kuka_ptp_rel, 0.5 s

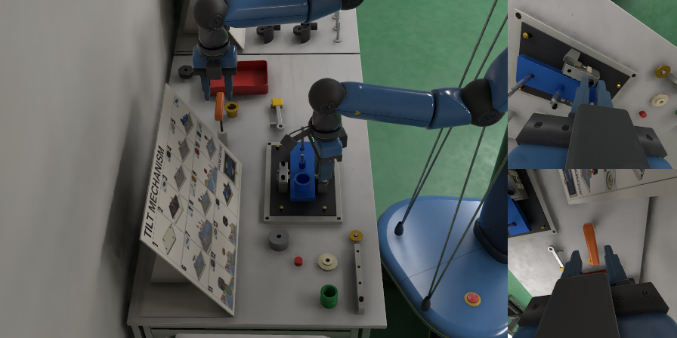R joints 1 46 56 0 -102 -66, 685 -226 168, 0 0 -100, 90 -43 0, 40. L joints -23 23 79 0 -102 -166, 537 23 77, 0 0 -100, 16 99 0, 15. Torso joints 774. Base. Camera 1071 987 1286, -24 -63 -74, -92 40 -4

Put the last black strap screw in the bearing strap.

R: PTP_REL {A1 0.01, A2 0.02, A3 -0.06, A4 0.00, A5 0.03, A6 -0.01}
L: PTP_REL {A1 10.83, A2 -0.79, A3 5.17, A4 -0.04, A5 -4.20, A6 9.09}
L: GRIP(21.7)
